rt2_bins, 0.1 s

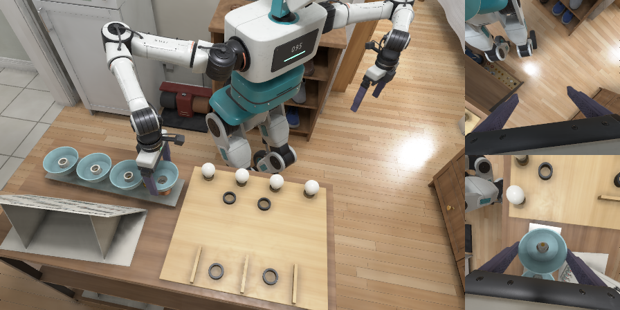R 144 -553 112, 0 0 -100, 64 -76 0, 115. L 344 250 163, 0 0 -100, 0 100 0, 128. Base. Camera 695 -714 935, -46 39 -79, 61 79 3

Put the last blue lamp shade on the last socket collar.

0 128 128 128 128 128 128 46 128 128 128 128 128 128 0 128 128 128
